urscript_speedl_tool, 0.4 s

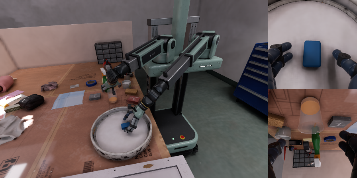R -192 442 779, -24 71 67, -94 0 -34, 106, tips 0 -62 146, 12 60 147, -12 61 146. L -75 554 523, -67 73 -15, -21 0 98, 80, tips 0 49 145, 12 -49 147, -12 -48 147. Camera 601, -3 51 86, 100 5 0

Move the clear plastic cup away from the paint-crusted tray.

speedl(in_tool([0.000, 0.000, 0.000, 0.00, 0.00, 0.00]), a=5) # right
rq_move(40) # right
set_thumb([0.000, 0.000, 0.000]) # right
set_index([0.000, 0.000, 0.000]) # right
set_middle([0.000, 0.000, 0.000]) # right
speedl(in_tool([0.058, -0.001, -0.108, 0.00, 0.00, 0.00]), a=5) # left
rq_move(91) # left
set_thumb([0.000, 0.000, 0.000]) # left
set_index([0.000, 0.000, 0.000]) # left
set_middle([0.000, 0.000, 0.000]) # left
